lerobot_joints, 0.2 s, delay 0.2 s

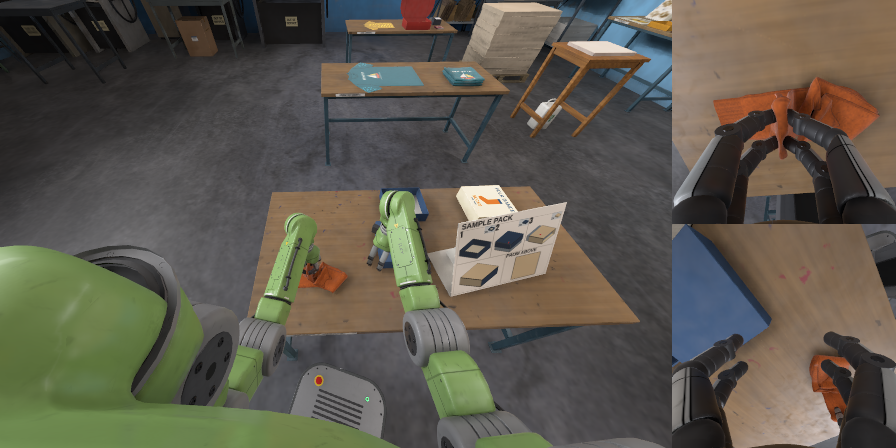R joints -22 6 54 44 133 130 -9, 534 -13 150, 0 0 -100, -96 26 0, 90, tips 18 -53 147, 18 53 147, -18 53 147, -18 -53 147. L joints 6 -23 57 65 41 -121 137, 445 237 69, 0 0 -100, 20 -98 0, 0, tips 18 5 147, 18 -11 147, -18 -11 147, -18 5 148. Torso joints 820. Base. Camera 105 23 839, 58 18 -79, 30 -96 0
{"right_j1.pos": -22.2, "right_j2.pos": 6.1, "right_j3.pos": 53.7, "right_j4.pos": 43.9, "right_j5.pos": 133.1, "right_j6.pos": 129.9, "right_j7.pos": -9.4, "right_grip.pos": 71, "right_thumb_x.pos": 18.4, "right_thumb_y.pos": -53.1, "right_thumb_z.pos": 146.7, "right_index_x.pos": 18.4, "right_index_y.pos": 52.6, "right_index_z.pos": 146.6, "right_middle_x.pos": -18.4, "right_middle_y.pos": 53.1, "right_middle_z.pos": 147.0, "right_ring_x.pos": -18.4, "right_ring_y.pos": -53.0, "right_ring_z.pos": 146.8, "left_j1.pos": 5.8, "left_j2.pos": -23.3, "left_j3.pos": 57.2, "left_j4.pos": 64.6, "left_j5.pos": 41.5, "left_j6.pos": -121.5, "left_j7.pos": 137.4, "left_grip.pos": 0, "left_thumb_x.pos": 18.1, "left_thumb_y.pos": 5.4, "left_thumb_z.pos": 147.2, "left_index_x.pos": 18.4, "left_index_y.pos": -11.0, "left_index_z.pos": 147.3, "left_middle_x.pos": -18.4, "left_middle_y.pos": -10.9, "left_middle_z.pos": 147.5, "left_ring_x.pos": -18.4, "left_ring_y.pos": 5.4, "left_ring_z.pos": 147.9, "t1.pos": 819.8, "forward.pos": 0.0, "left.pos": 0.0, "turn_left.pos": 0.0}

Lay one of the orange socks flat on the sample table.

{"right_j1.pos": -22.2, "right_j2.pos": 5.5, "right_j3.pos": 55.9, "right_j4.pos": 41.5, "right_j5.pos": 134.0, "right_j6.pos": 128.5, "right_j7.pos": -8.5, "right_grip.pos": 71, "right_thumb_x.pos": 18.4, "right_thumb_y.pos": -53.2, "right_thumb_z.pos": 146.7, "right_index_x.pos": 18.4, "right_index_y.pos": 53.0, "right_index_z.pos": 146.5, "right_middle_x.pos": -18.4, "right_middle_y.pos": 53.4, "right_middle_z.pos": 146.9, "right_ring_x.pos": -18.4, "right_ring_y.pos": -53.4, "right_ring_z.pos": 146.8, "left_j1.pos": 1.2, "left_j2.pos": -21.0, "left_j3.pos": 55.7, "left_j4.pos": 65.2, "left_j5.pos": 43.3, "left_j6.pos": -124.4, "left_j7.pos": 135.8, "left_grip.pos": 0, "left_thumb_x.pos": 18.0, "left_thumb_y.pos": -22.1, "left_thumb_z.pos": 130.5, "left_index_x.pos": 18.4, "left_index_y.pos": 28.8, "left_index_z.pos": 121.8, "left_middle_x.pos": -18.4, "left_middle_y.pos": 26.9, "left_middle_z.pos": 122.3, "left_ring_x.pos": -18.4, "left_ring_y.pos": -33.8, "left_ring_z.pos": 119.6, "t1.pos": 820.2, "forward.pos": -0.1, "left.pos": 0.0, "turn_left.pos": 0.0}
